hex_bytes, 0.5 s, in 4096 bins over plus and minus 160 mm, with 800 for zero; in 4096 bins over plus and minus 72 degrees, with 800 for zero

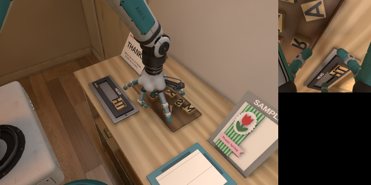R 36 561 496, -1 100 0, -99 -1 -15, 158, tips 0 -119 127, 111 -36 129, 20 28 147, -69 95 129, -33 -11 147. Base. Camera 630, -2 72 69, 100 2 0

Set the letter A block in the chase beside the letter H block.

91F5028CB8017F76E9000800800800800800800800800800800800800800800800800800800
